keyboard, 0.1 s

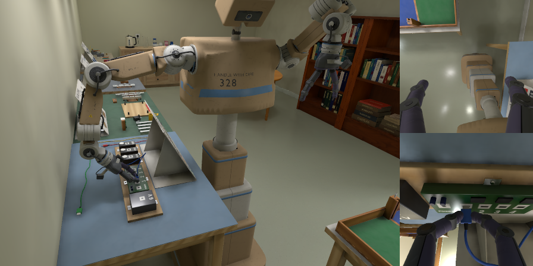R -244 651 910, 63 73 26, -36 -3 93, 9, tips 0 -12 145, 0 14 146. L 434 255 887, 0 100 0, -93 0 -36, 126, tips 0 75 146, 0 -74 147. Base. Camera 705, 2 43 90, 100 -4 0

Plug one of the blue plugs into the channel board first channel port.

R> x9 index 0 -1 -1
